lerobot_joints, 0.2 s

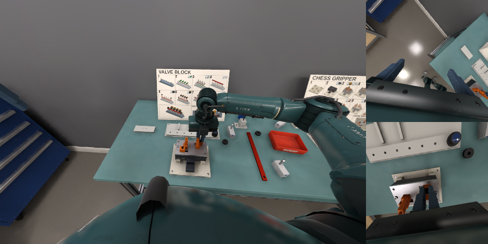R joints 73 41 -84 108 -103 90 -103, 423 -148 958, 0 0 -100, -17 -98 0, 9. L joints -3 118 16 111 -69 81 -133, 403 400 1209, 24 8 -97, 34 -94 0, 110. Torso joints 466. Base. Head -10 45. Camera 109 -14 1397, 70 -12 -71, -17 -98 0
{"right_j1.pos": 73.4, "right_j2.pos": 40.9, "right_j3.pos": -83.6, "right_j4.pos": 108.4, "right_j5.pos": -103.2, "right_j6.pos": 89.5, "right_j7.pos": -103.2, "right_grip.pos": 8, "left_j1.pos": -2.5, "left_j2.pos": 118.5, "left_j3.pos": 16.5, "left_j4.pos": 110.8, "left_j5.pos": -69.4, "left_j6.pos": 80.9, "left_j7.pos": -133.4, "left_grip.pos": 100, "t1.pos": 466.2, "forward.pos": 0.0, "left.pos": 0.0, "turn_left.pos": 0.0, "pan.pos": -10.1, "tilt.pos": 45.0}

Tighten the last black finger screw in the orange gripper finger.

{"right_j1.pos": 72.3, "right_j2.pos": 41.1, "right_j3.pos": -82.3, "right_j4.pos": 108.6, "right_j5.pos": -103.8, "right_j6.pos": 90.3, "right_j7.pos": -85.9, "right_grip.pos": 0, "left_j1.pos": -2.5, "left_j2.pos": 118.4, "left_j3.pos": 16.5, "left_j4.pos": 110.8, "left_j5.pos": -69.4, "left_j6.pos": 80.9, "left_j7.pos": -133.4, "left_grip.pos": 100, "t1.pos": 466.2, "forward.pos": 0.0, "left.pos": 0.0, "turn_left.pos": 0.0, "pan.pos": -10.0, "tilt.pos": 45.0}
